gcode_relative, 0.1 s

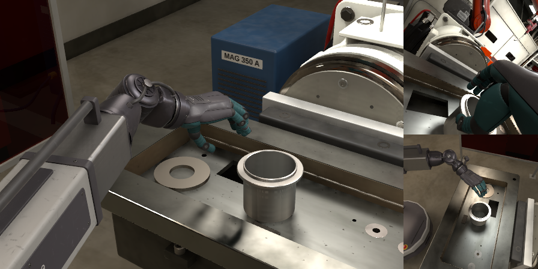R 776 152 145, 38 -14 -91, 85 -33 41, 48, tips 15 16 122, 21 79 123, 4 79 123, -12 79 119, -27 81 106. Camera 14 -394 704, 68 53 -51, 60 -80 -4

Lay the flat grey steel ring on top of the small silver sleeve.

G91 G1 X6.9 Y19.7 Z-6.7 A0.0 B0.2 C-2.7 S48.4
